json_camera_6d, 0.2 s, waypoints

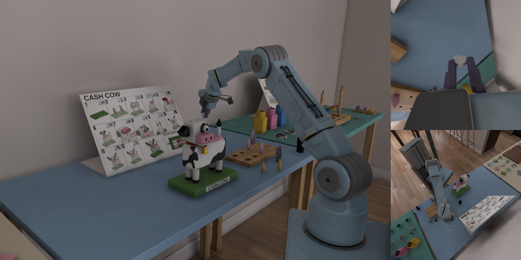R 45 -69 1457, -23 73 64, -40 -67 62, 19. Base. Camera 461, 2 -96 -27
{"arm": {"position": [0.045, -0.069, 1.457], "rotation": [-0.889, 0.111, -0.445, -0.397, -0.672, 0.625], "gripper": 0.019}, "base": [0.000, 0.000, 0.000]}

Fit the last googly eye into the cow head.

{"arm": {"position": [0.047, -0.130, 1.441], "rotation": [-0.889, 0.111, -0.445, -0.398, -0.670, 0.627], "gripper": 0.010}, "base": [0.000, 0.000, 0.000]}
